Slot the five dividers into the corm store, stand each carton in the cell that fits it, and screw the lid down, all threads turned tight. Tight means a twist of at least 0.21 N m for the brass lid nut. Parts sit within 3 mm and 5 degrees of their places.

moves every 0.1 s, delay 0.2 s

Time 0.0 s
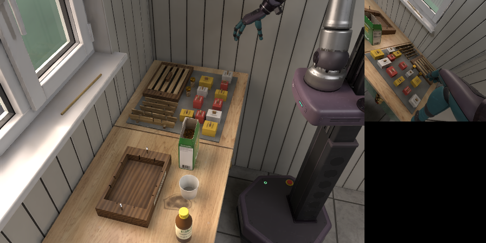C544 R578683583500600500400500500096t515488623i521606624m504606625r487607622l472604602e637575527

hold
R500500499
Ri501500500r500489501l500498501
Ri502500500m501500500r500458494l502476507
Rm502500500r502436467l506446496
Rr503448447l507438468
Ri501500500r502475456l504461454
Rl502488462
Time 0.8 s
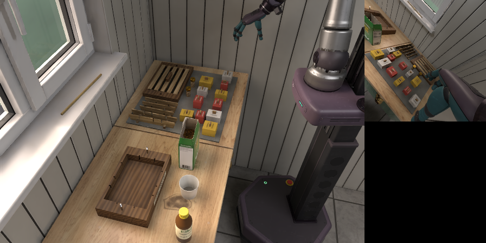C544 R577683583500600500400500500096t515488623i522605624m504606625r487579620l473590608e637575527

Rl500500484
Rr500501495l501500495
B501504497
B504513491
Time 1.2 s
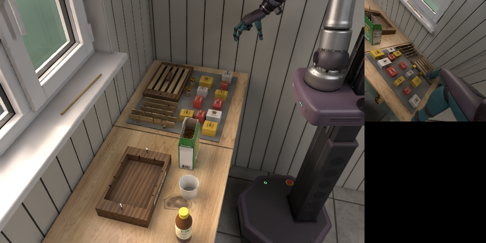C544 R577683583500600500400500500096t515488623i524605624m506606625r490539571l479539562e637575527

Rl500501499 B508527481
B512540472
B515551464
R500499498 B518558459
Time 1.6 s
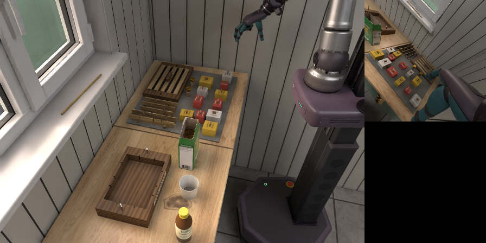C544 R578683582500600499400500502096t515488623i524605624m506606625r490540567l479538560e636575522

B520562455
R500500501 B520562455
B519559456
B517554461
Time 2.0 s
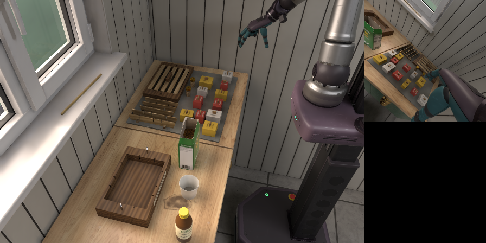C544 R581683564500600500401500514096t515488623i524605624m506606625r490540566l479539560e632575501

B514545467
B510534475
B506521485
hold
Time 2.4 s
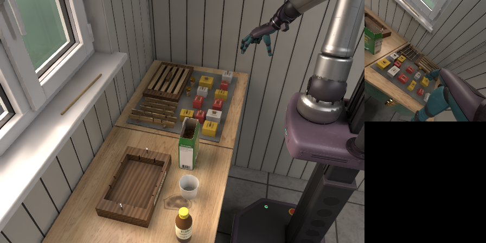C544 R581683549500600500403500525096t515488623i524605624m506606625r490540566l479539560e625575481

hold
hold
hold
hold
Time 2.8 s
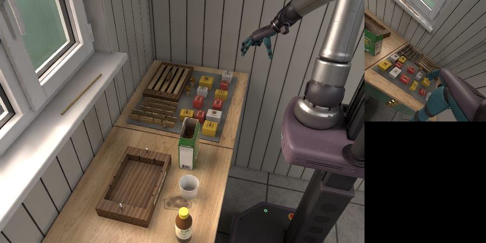C544 R581683546500600500404500528096t515488623i524605624m506606625r490540566l479539560e623575477

hold
hold
hold
Re499504496
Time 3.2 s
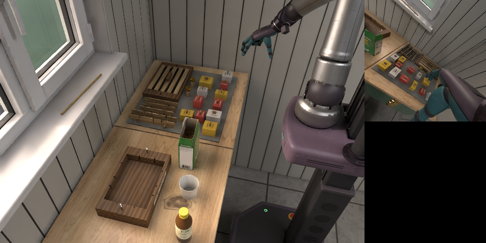C544 R581683546500600500404500528096t515488623i524605624m506606625r490540566l479539560e623575476

hold
R500499499e497509491
Re497510490
Re496513488
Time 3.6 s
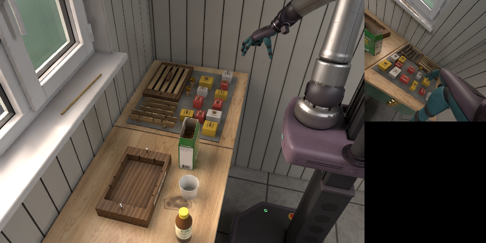C544 R581683546500600500404500528096t515488623i524605624m506606625r490540566l479539560e623576476

Re496515488
Re496516487
R500499500e496518487
Re495520486
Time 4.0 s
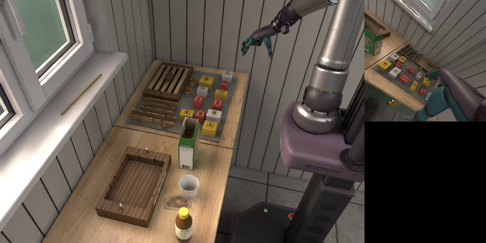C544 R581683546500600500404500528096t515488623i524605624m506606625r490540566l479539560e621579472

Re495522486
Re495523485
Re496524486
Re496524487
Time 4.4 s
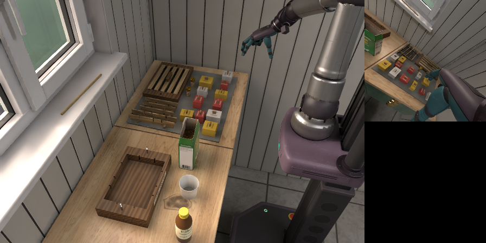C544 R581683547500600500404500528096t515488623i524605624m506606625r490540566l479539560e620586468

Re496524487
Re497524488
Re497525489
Re497525490
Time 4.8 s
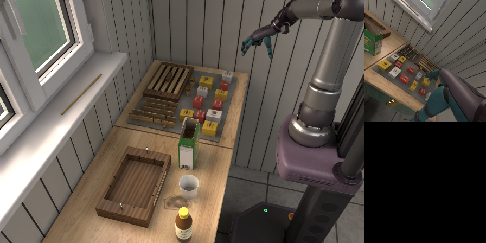C544 R581683546500600500404500528096t515488623i524605624m506606625r490540566l479539560e618594463

Re497525491
Re497525491
Re498525492
Re498526493
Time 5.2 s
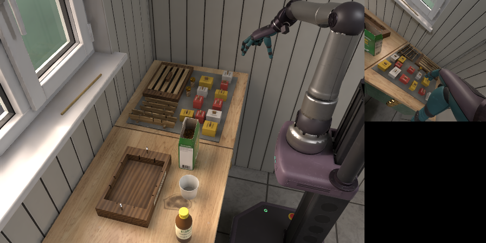C544 R581683546500600500404500528096t515488623i524605624m506606625r490540566l479539560e617602460

Re498526493
Re498526494
Re499522495
Re499518497
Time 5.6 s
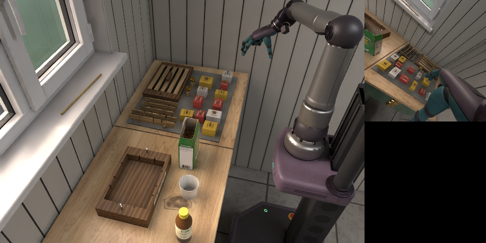C544 R581683546500600500404500528096t515488623i524605624m506606625r490540566l479539560e616611457

Re499514498
R501501499e499512498
Re500509499
hold
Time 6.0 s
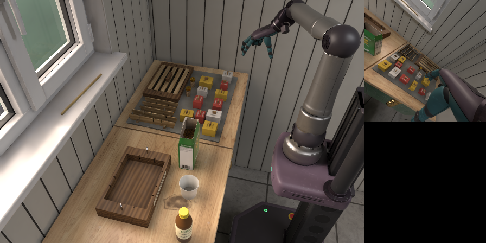C544 R581682546500600500404500528096t515488623i524605624m506606625r490540566l479539560e616617456

R500500500
hold
hold
R491503497501497500500t500502501i500499501m500499500
R480506494502493500500t500505501i500495501m500495500
